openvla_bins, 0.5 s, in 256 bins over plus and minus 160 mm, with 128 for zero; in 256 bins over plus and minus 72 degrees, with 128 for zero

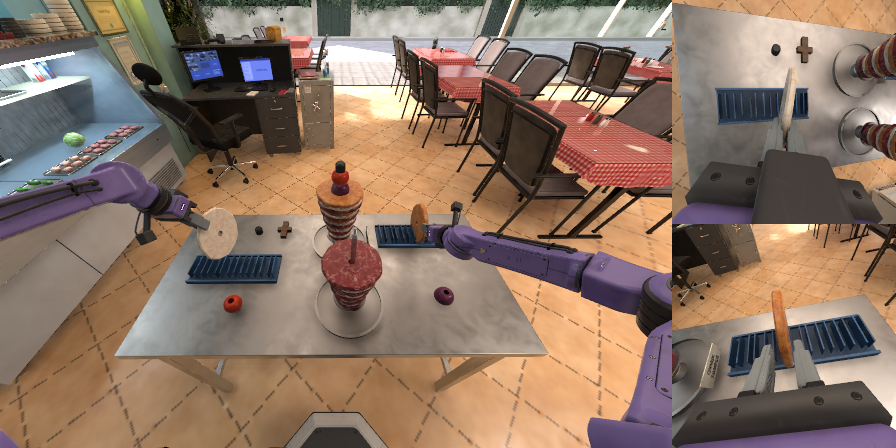R 334 13 794, -1 -17 99, 100 0 1, 28. L -375 1 626, 24 39 89, 96 2 -26, 9. Base. Head 0 45. Camera 718, 0 -71 -70

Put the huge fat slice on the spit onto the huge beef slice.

128 128 128 128 128 128 77 172 112 95 148 154 118 1 128 128 128 128 128
